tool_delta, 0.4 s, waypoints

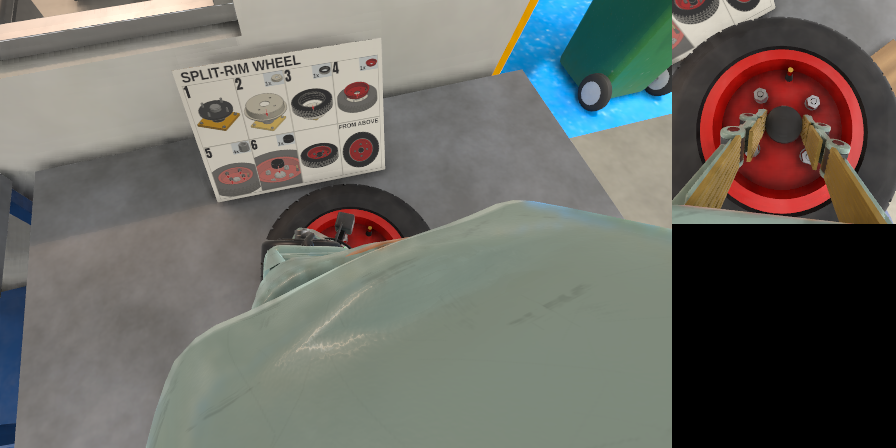R 37 678 231, 20 91 37, 87 0 -49, 55. Base. Camera 1575, 1 91 42, 100 -1 0

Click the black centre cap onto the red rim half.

R501499499500500499516 B500500500
